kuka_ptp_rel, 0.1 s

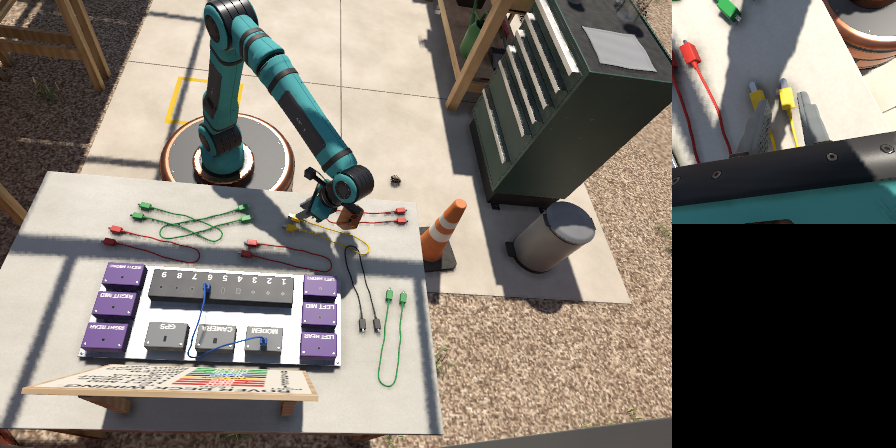R joints -49 11 97 -18 99 -33, 505 404 897, -6 -54 -84, -99 12 -1, 30. Camera 1151 457 1889, -53 4 -85, -15 98 14

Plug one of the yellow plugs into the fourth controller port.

PTP_REL {A1 0.06, A2 0.24, A3 0.75, A4 -0.02, A5 -0.89, A6 0.24}
GRIP(31.2)
